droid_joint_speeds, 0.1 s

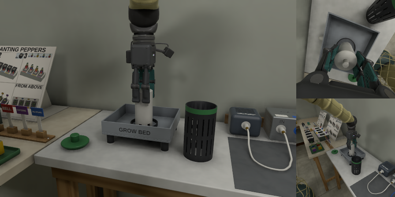R joints 124 -2 34 79 -33 -55 106, 835 75 935, 0 0 -100, -90 -44 0, 51. Torso joints 605. Camera 353 -342 1099, 74 62 -27, 64 -77 0

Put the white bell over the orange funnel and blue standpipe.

[0.00, 0.00, 0.00, 0.00, 0.00, 0.00, 0.00, 0.41, 0.000]
